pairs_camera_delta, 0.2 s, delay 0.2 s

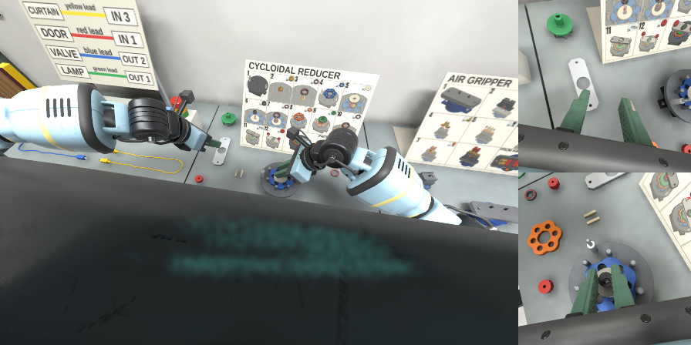R 66 -4 584, -54 24 81, 39 -78 49, 19. L -148 -100 577, 38 3 92, 78 53 -34, 40. Base. Camera 1429, 0 -54 -84

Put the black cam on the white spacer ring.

R: position x=+1 y=+2 z=+2 rotation rx=+0.2 ry=+2.4 rz=+3.8 grip=-19 | L: position x=+0 y=+0 z=+0
